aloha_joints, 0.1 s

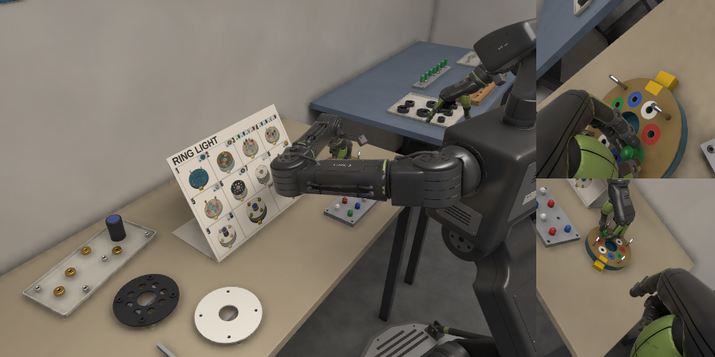R joints 91 85 -68 137 102 -68 10, 328 -231 1039, 0 2 -100, 71 71 1, 72, tips 15 -12 123, 15 105 124, 7 44 75, -10 40 66, -21 39 60. L joints 77 37 -84 99 80 -53 -6, 496 51 880, 4 3 -100, -41 91 1, 8, tips 15 -34 124, 24 -57 125, 6 -59 125, -10 -42 58, -22 -41 52. Torso joints 384. Base. Camera -367 868 1614, 71 -44 -55, -54 -84 -2
[1.337, 0.647, -1.461, 1.721, 1.397, -0.928, -0.103, 0.09, 0.015, -0.034, 0.124, 0.024, -0.057, 0.125, 0.006, -0.059, 0.125, -0.010, -0.042, 0.058, -0.022, -0.041, 0.052, 1.588, 1.490, -1.184, 2.392, 1.782, -1.191, 0.168, 0.74, 0.015, -0.012, 0.123, 0.015, 0.105, 0.124, 0.007, 0.044, 0.075, -0.010, 0.040, 0.066, -0.021, 0.039, 0.060, 0.384, 0.000, 0.000, 0.000]

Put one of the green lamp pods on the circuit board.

[1.334, 0.647, -1.470, 1.719, 1.394, -0.918, -0.104, 0.00, 0.014, -0.040, 0.122, 0.024, -0.055, 0.124, 0.006, -0.054, 0.123, -0.010, -0.043, 0.058, -0.022, -0.041, 0.052, 1.587, 1.491, -1.185, 2.392, 1.781, -1.190, 0.168, 0.75, 0.016, -0.012, 0.123, 0.015, 0.106, 0.124, 0.007, 0.044, 0.075, -0.010, 0.040, 0.067, -0.021, 0.039, 0.059, 0.384, 0.000, 0.000, 0.000]
